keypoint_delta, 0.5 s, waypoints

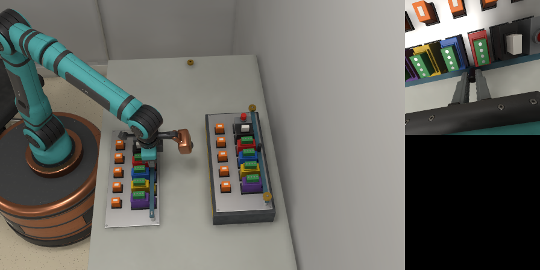R -174 1254 808, -1 100 1, -6 -1 100, 13. Camera 1338, 0 81 59, 100 0 0

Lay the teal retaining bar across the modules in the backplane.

R501505500502501465497500535
